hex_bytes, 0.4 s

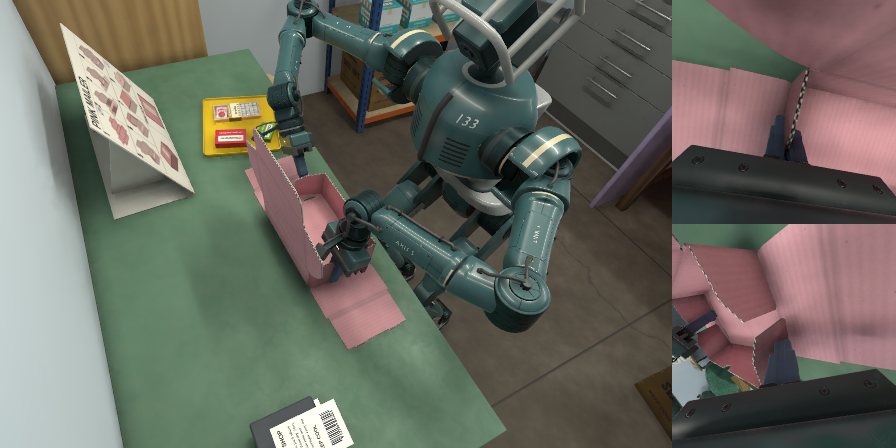R -23 783 744, 29 78 -55, -32 62 71, 0. L 50 806 485, -22 97 -12, -48 0 88, 2. Base. Camera 823, 6 79 61, 100 -7 0

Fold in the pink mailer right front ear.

7F268B93E702795873FFF800800800800800800FF1800800800
